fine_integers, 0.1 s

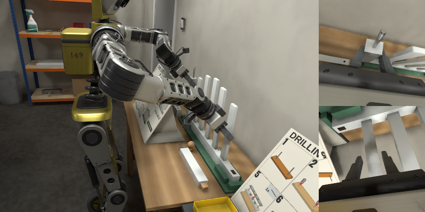R 453 -381 171, 71 1 -71, -1 100 0, 48. L 447 0 235, 71 0 -71, 0 -100 0, 36. Base. Camera 43 -1019 588, 22 88 -41, 98 -21 5
45272,-38091,17054,-126,23576,81,4789,44710,12,23505,28987,62,12052,3558,0,0,0

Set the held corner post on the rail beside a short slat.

45263,-38072,17053,-151,23556,103,4789,44674,26,23270,29057,34,11972,2564,-12,-1,0
